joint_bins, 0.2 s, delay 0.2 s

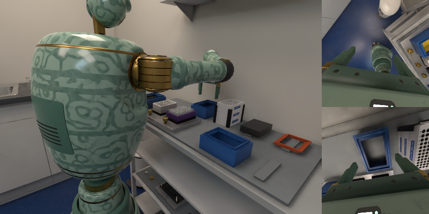R joints 95 29 -79 61 123 -120 92, 621 -248 135, 0 0 -100, -35 -94 0, 109. L joints 134 75 -109 123 147 -121 106, 380 345 219, 0 0 -100, 29 -96 0, 110. Torso joints 305. Base. Camera -368 -533 400, 80 50 -33, 53 -85 1

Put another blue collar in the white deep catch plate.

126 127 128 127 126 130 126 252 128 128 128 128 128 128 128 255 128 128 128 128
